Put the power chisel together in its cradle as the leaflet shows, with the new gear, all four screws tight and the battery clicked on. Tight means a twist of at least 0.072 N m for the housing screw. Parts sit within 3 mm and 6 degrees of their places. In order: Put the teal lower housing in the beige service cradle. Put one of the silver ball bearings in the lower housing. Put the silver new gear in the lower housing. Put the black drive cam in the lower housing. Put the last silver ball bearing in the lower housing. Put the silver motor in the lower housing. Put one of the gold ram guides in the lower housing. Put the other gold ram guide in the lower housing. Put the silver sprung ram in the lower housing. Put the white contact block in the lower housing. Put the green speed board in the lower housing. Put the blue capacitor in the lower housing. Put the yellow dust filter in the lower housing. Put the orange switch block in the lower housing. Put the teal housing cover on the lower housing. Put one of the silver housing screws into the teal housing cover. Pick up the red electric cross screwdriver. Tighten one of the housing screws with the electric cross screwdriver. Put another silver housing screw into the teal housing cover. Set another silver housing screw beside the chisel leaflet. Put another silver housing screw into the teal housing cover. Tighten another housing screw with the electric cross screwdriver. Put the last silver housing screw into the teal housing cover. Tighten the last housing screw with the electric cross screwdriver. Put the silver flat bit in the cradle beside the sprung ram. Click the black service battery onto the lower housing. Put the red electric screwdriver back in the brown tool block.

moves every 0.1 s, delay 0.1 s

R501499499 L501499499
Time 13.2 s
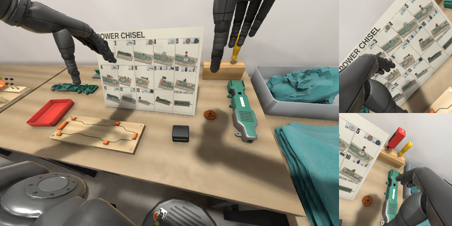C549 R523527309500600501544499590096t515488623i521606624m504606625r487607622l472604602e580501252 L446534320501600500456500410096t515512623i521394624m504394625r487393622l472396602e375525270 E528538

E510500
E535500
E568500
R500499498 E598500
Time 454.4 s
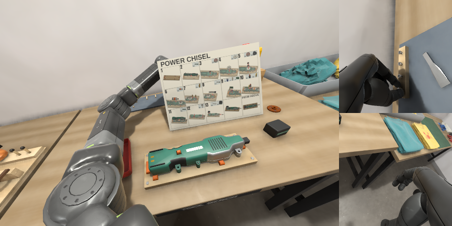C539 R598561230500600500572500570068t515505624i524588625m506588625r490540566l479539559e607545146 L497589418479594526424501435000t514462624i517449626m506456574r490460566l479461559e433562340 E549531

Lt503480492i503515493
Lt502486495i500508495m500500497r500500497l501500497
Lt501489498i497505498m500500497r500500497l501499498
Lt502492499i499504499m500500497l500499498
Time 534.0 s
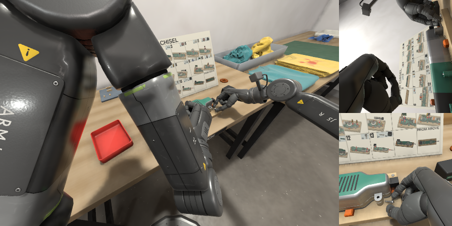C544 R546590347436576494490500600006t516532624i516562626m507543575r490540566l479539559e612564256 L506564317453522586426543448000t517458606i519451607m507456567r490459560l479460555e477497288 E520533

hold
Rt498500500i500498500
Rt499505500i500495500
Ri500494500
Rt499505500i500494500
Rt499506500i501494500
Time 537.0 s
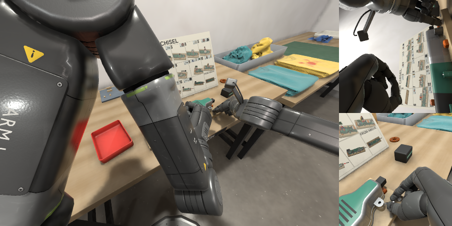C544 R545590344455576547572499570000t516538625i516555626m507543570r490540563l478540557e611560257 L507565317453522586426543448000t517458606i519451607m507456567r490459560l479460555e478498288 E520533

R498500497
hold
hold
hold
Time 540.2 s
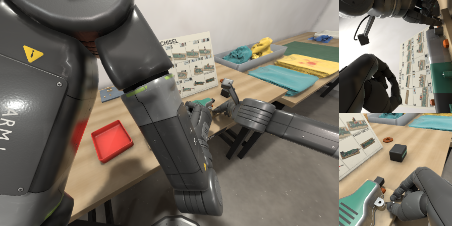C544 R545590344457576548574499567000t517537625i516556626m507543570r490540563l478540557e611560258 L507565317453522586426543448000t517458606i519451607m507456567r490459560l479460555e478498288 E520533

Rt500497500i500503500
Rt500494500i499507500
Rt499494500m500500502r500500502l500500501
R499499499t498494500i499507500l500500502
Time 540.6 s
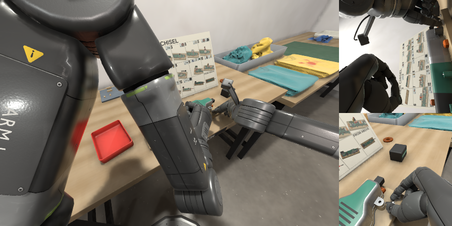C544 R544590344457576548574500567002t517534624i516558625m507543570r490540563l478540557e611560258 L507565317453522586426543448000t517458606i519451607m507456567r490459560l479460555e478498289 E520533

Rt498496500m500500502
Rt498498500i499504500m500500502r500500502l501499502
Rt498500500i499502500
Rt499503499i500498499r499500500
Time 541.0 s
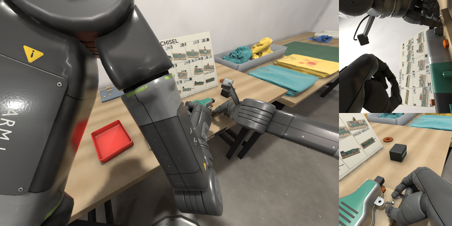C544 R544590344457576548574500567008t516530624i515563625m507543574r490540566l479539560e611560258 L507565317453522586426543448000t517458606i519451607m507456567r490459560l479460555e478498288 E520533

Rt499504499m500500499r500500498l500501498
Ri500497500m500500498
Rt499502500m500500497r500500498
R499498500l500500499
R499495499499500499500r500500499
R500492499498500498500t499501500i500499500
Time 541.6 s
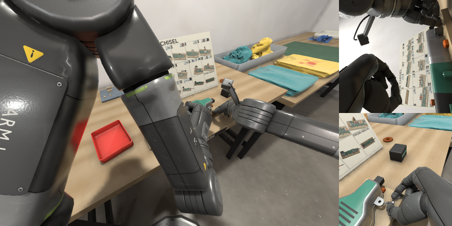C544 R544590344457577548574500567003t516534624i516560625m507543571r490540563l479540557e611559258 L507565317453522586426543448000t517458606i519451607m507456567r490459560l479460555e478498289 E520533

R499488500496499495500t500499501i500501501m499500502r500500502l500500502
R498489501493499492500
R497493502489498489500i500501500m500500502
R497497502487498488500m500500502r500500501
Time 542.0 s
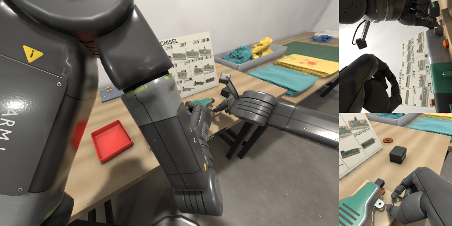C544 R545587344463583541574499568004t515533625i516561626m506543572r490540565l479540559e607553261 L506565317453522586426543448000t517458606i519451607m507456567r490459560l479460555e478498288 E520533

R497498503487497487500r500500501l500499501
R496499503486497486500
R496499503486497486500
R495499503487497487500
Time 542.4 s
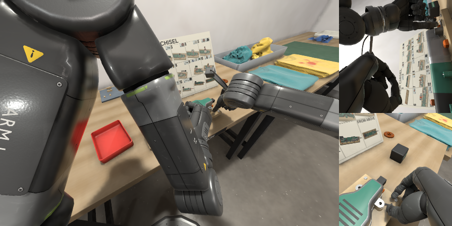C544 R544587344479595523570499571004t515533625i516561625m506543574r490540566l478539560e599546268 L507565317453522586426543448000t517458606i519451607m507456567r490459560l479460555e478498288 E520533

R496499503487498487500
R496499502487498487500
R497499501490498490500
R498499500494499494500
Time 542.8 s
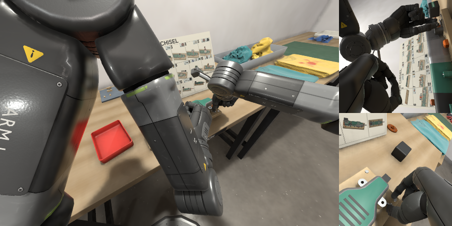C544 R544588345498600503567499574004t515533625i516561625m506543574r490540566l478539560e589542273 L507565317453522586426543448000t517458606i519451607m507456567r490459560l479460555e478498288 E520533

hold
hold
hold
hold
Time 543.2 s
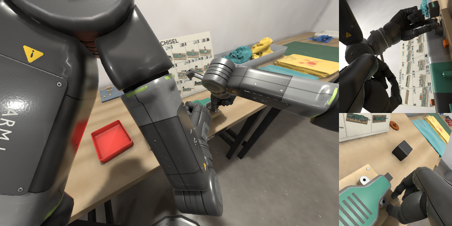C544 R544588345500600500567500574004t515533625i516561625m506543574r490540566l478539560e588541274 L507565317453522586426543448000t517458606i519451607m507456567r490459560l479460555e478498288 E520533

hold
hold
R500500500
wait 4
Rt500498500i500503501
Rt499489502i499510502
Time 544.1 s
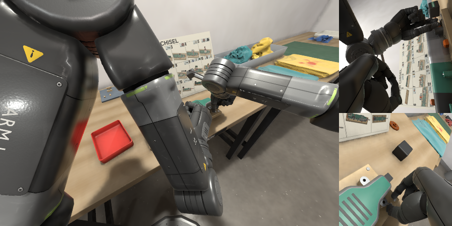C544 R544588345500600500567500574005t515532625i516562626m506543574r490540566l478539560e588541274 L507565317453522586426543448000t517458606i519451607m507456567r490459560l479460555e478498288 E520533

Rt500476502i499526502
Rt501466500i499535499
Rt501471498i500525498
Rt501481497i501516497
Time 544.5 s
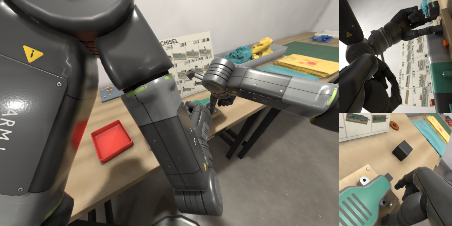C544 R544588345500600500567500574055t516499626i515596626m506543574r490540566l478539560e588541274 L507565317453522586426543448000t517458606i519451607m507456567r490459560l479460555e478498288 E520533

Rt500488497i501509498
Rt499493498
Ri500503499
hold
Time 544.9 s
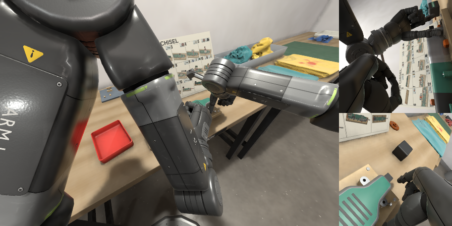C544 R544588345500600500567500574071t515487623i515604624m506543574r490540566l478539560e588541274 L507565317453522586426543448000t517458606i519451607m507456567r490459560l479460555e478498288 E520533

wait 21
R499499499500499499500t500501500i500499500
R500499498500497499500t500506501i499494501
R500499497500495500500t500511502i499489501
R501500497500495500500t500514501i500491500
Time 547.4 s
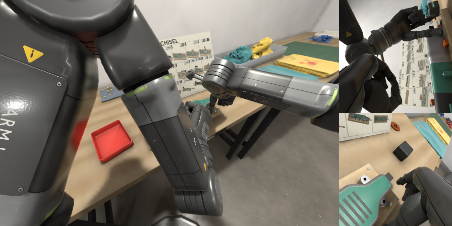C544 R544588344501600500565499576061t515493624i515596627m506543574r490540566l478539560e589541274 L507565317453522586426543448000t517458606i519451607m507456567r490459560l479460555e478498288 E520533

R501501498500495500500t500513496
R501501498500494500500t500511492i500493491
R501501498500495500500t500511484i500490485
R500500498500497500500t501510486i501490483
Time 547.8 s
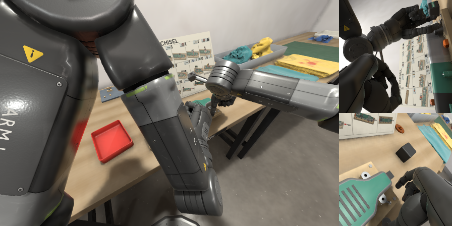C544 R545589344501600500558499581034t516513613i515581614m506543574r490540566l478539560e591542272 L507565317453522586426543448000t517458606i519451607m507456567r490459560l479460555e478498288 E520533

Rt501511490i501491490
Rt500507497i500499499
Rt500503498i500498498m500500499r500500499l501500499
Rt500500499i500497499m500500501r499500500l501500500
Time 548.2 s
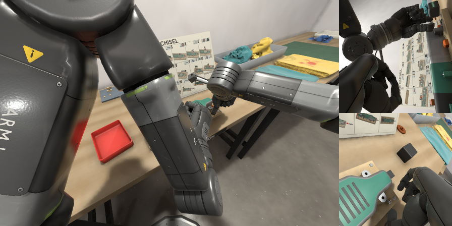C544 R545589344501600500558499582024t516520606i516576608m506543574r490540566l479539559e591542272 L507565317453522586426543448000t517458606i519451607m507456567r490459560l479460555e478498288 E520533

Rt501505500i501491499m500500501r500500501
Rt501508500i500495500r500500501
Rt501502500i501495500
Rt500499500i500496500
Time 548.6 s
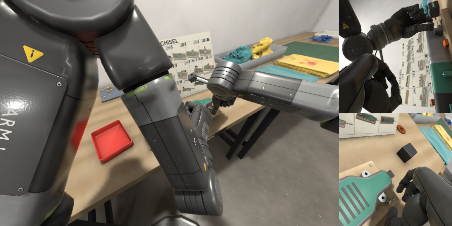C544 R545589344501600500558499582015t517526606i517569608m506543575r490540566l479539560e591542272 L507565317453522586426543448000t517458606i519451607m507456567r490459560l479460555e478498288 E520533

Rt500500501
Rt500502500i500498500
Rt500504500
Rt500501499i500497499m500500499r500500499l500500499
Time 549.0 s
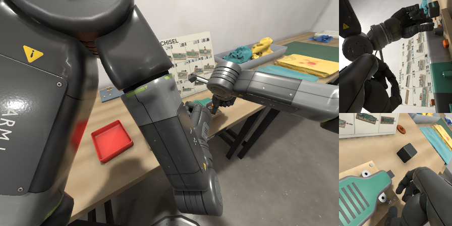C544 R545589344501600500558499582013t517526607i517566608m506543575r490540566l479539560e591542272 L507565317453522586426543448000t517458606i519451607m507456567r490459560l479460555e478498288 E520533

Rt500501500i500497500l500501500
Ri500499500
R500501499t500503499i500497499l500500499
R500503499t500502500i500499500m500500501l500499500
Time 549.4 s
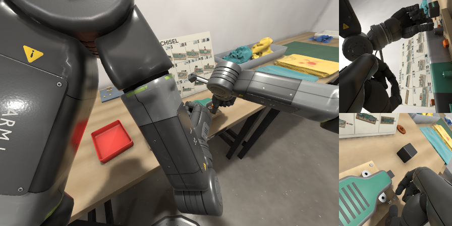C544 R545589344501600500558499582010t517528606i518564608m506543574r490540566l479539559e591542272 L507565317453522586426543448000t517458606i519451607m507456567r490459560l479460555e478498288 E520533

R500505500t500501500i500498500
R499505500t501503499i501497499m500500499r500500499l500500499
R499506499t501500500i500499500m500501500r500500501l500501500
R499507499t500501500i500501500r500500501
